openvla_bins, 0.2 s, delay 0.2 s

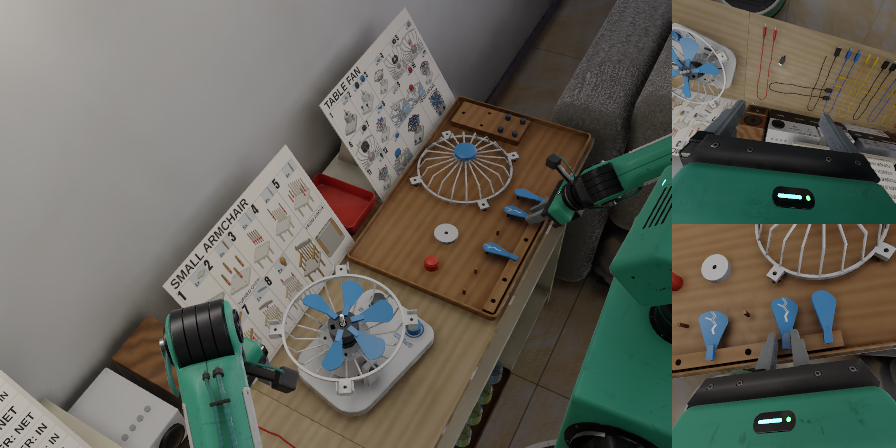R 457 -21 1629, -44 30 85, 51 -69 51, 20. L -130 259 970, 10 64 76, -47 71 -53, 110. Base. Camera 1322, -10 -64 -76

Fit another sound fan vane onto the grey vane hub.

128 119 122 128 128 128 46 128 128 128 128 128 128 255 128 128 128
